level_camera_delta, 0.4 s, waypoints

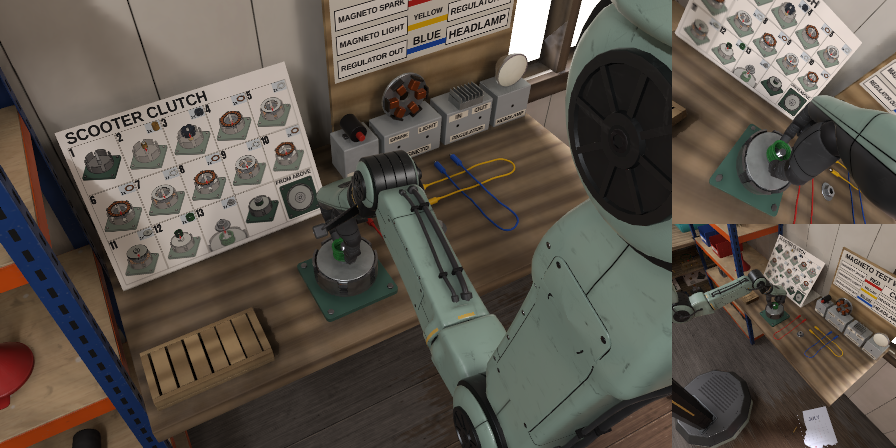R -34 763 684, 1 100 -1, -43 2 90, 20, tips 21 28 149, 20 81 150, 8 54 76, -13 52 68. Camera 856, -4 72 69, 100 6 0

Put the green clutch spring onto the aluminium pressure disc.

R501494500500500500485t500513497i502487497m500499500r500499500
